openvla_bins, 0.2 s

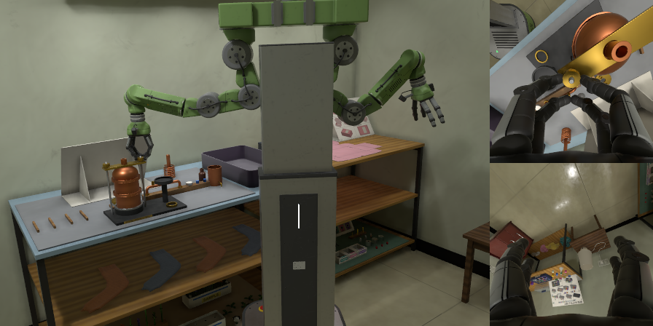R 750 -180 1774, 37 89 28, -9 -26 96, 126, tips 18 -74 147, 18 74 147, -18 74 147, -18 -74 147. L -434 -29 1826, 4 96 27, -100 3 2, 21, tips 18 18 146, 18 -19 147, -18 -7 143, -18 7 144. Base. Camera 1454, -4 -96 -26

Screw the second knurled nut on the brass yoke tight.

128 128 128 128 128 128 255 128 128 128 128 128 128 128 128 128 128 128 128 133 128 126 132 210 150 12 128 127 128 128 129 127 128 128 127 128 127 127 128 128 128
